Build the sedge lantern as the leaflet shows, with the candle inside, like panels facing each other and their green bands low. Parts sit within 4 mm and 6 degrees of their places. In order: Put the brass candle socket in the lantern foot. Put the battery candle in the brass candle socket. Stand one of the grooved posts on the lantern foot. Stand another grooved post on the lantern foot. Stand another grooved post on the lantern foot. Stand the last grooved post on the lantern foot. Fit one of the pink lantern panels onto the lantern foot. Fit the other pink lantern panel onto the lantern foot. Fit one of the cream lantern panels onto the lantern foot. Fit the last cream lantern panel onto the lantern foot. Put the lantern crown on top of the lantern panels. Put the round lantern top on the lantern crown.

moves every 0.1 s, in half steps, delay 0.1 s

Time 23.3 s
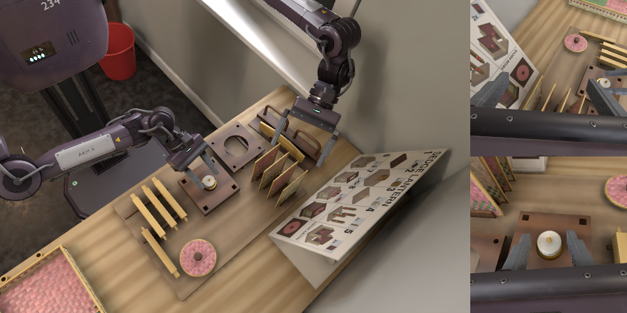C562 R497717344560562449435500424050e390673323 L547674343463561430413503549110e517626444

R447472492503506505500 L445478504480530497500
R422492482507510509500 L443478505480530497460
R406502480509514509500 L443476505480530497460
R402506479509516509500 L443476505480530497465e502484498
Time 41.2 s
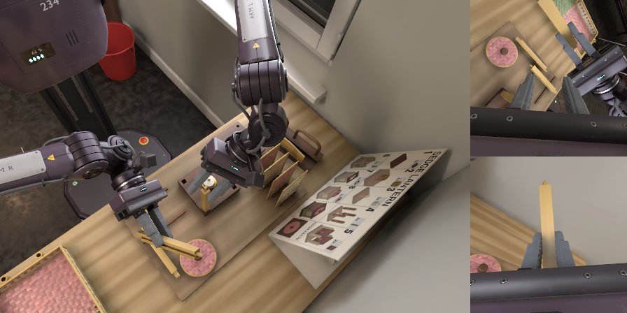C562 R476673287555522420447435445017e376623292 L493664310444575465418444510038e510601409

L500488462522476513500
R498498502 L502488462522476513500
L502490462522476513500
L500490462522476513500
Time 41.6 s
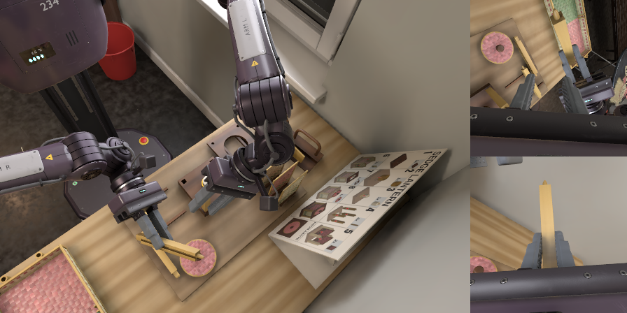C562 R476672287556522420448434445017e376623292 L494662301442575468425436484038e504601396

L499488464522476513500
R498498502498500500500 L501488464522476513500
L501488464520476513500
L499488465519478511500
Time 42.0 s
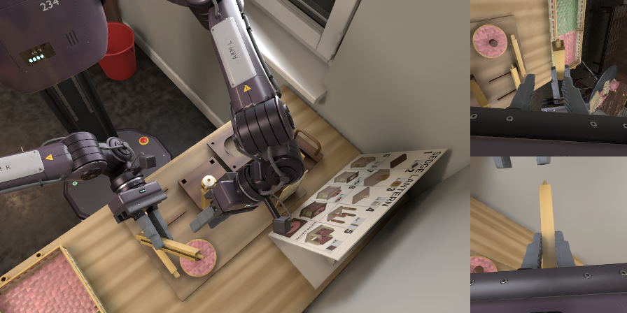C562 R476672287556522420448434446017e377623292 L495660292440574470438433460038e492603382

L498490475515482508500
L496494485511488506500
L498496498506494503500
hold
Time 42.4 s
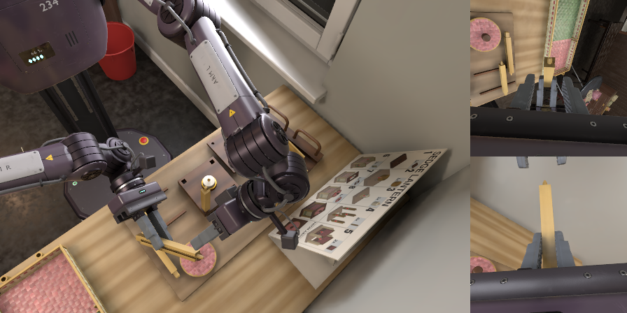C562 R476672287556522420448434446017e377623292 L495658286439574471447435446038e485607375

hold
hold
hold
hold
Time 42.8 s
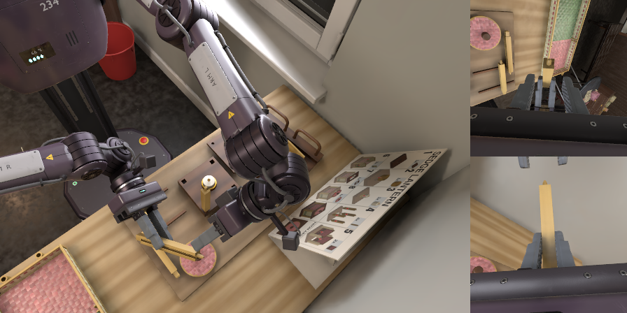C562 R476672287556522420448434446017e377623292 L495658286439574471447435446038e485606375

R499498504
L497500510
R499498504
R499498504
hold
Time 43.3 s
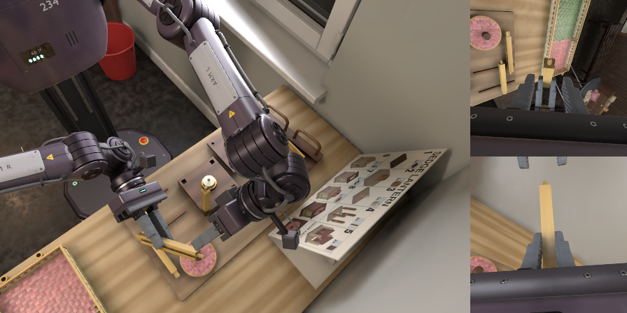C562 R476672287556522420448434446017e377623292 L495658286439574471447435446038e485606376

hold
L480516501500498502500
L466534495
L461542490
L463538488
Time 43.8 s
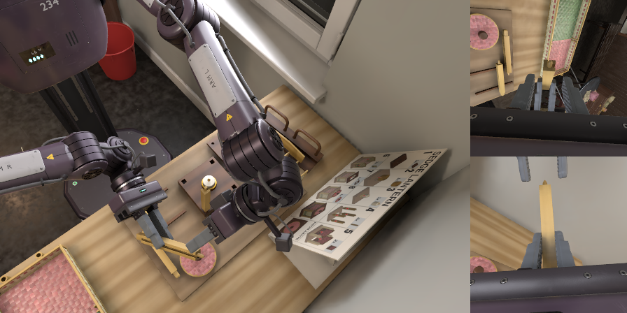C562 R476672287556522420448434446017e377623292 L491663285438573470448434445038e485609375

L467534491
L473526494
L482516499
hold
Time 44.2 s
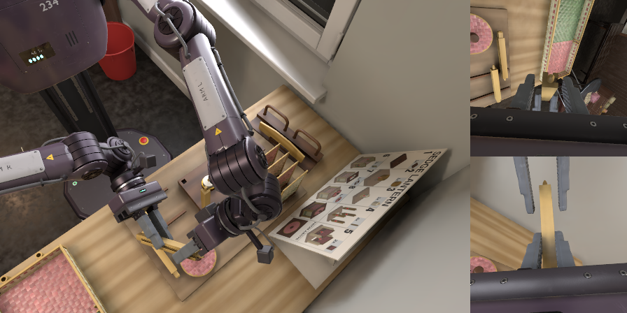C562 R476672287556522420448434446017e377623292 L485670282438573471448434445038e483612373

hold
L497498508498500500462
hold
hold
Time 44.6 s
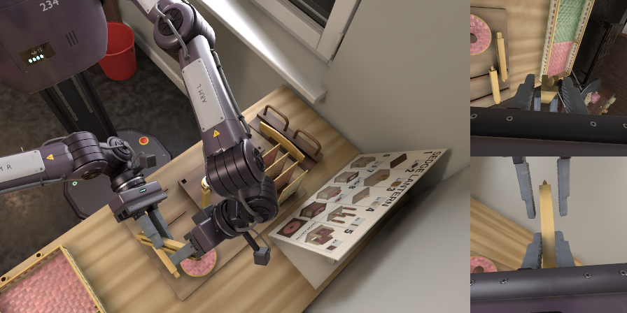C562 R476672287556522420448434446017e377623292 L485670282438573470448434446038e484612374

hold
hold
hold
hold
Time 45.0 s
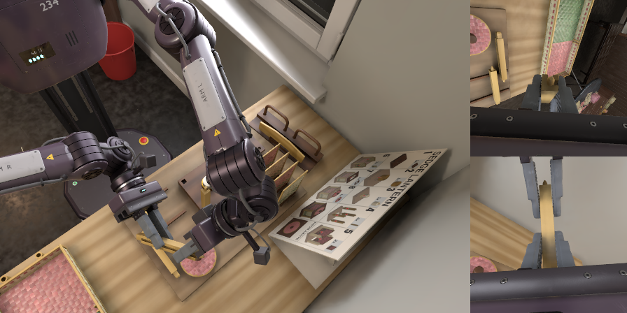C562 R476672287556522420448434446017e377623292 L485670282438573470448434446017e484612374

hold
R499498504500500500517
hold
hold
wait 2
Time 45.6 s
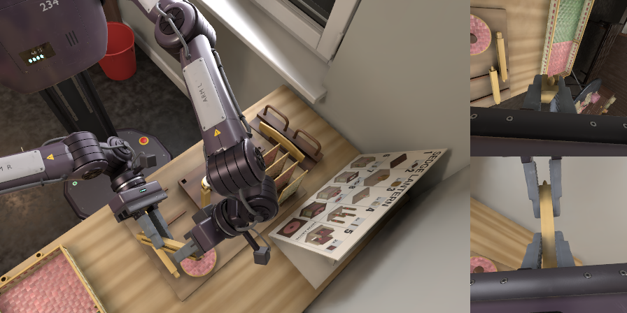C562 R476672287556522420448434446026e377624292 L485670282438573470448434446017e484612374

L497498506
R497496506
R490486525
R483478548502500500500
